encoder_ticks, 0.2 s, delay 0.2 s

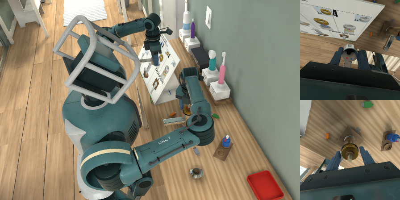R joints 95 -11 -96 75 -83 85 -148, 395 144 140, 0 0 -100, 80 -60 0, 58. L joints -20 88 48 126 106 -115 41, 288 388 264, -1 0 -100, 6 -100 0, 44. Torso joints 432. Base. Camera 163 -657 1062, 5 70 -71, 98 -16 -9
3133,1928,957,2904,1103,3011,365,58,1823,3044,2597,3481,3251,745,2517,44,432,0,0,2048

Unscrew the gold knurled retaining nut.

3133,1928,957,2905,1103,3011,365,72,1823,3044,2597,3481,3252,745,2517,34,432,0,0,2048
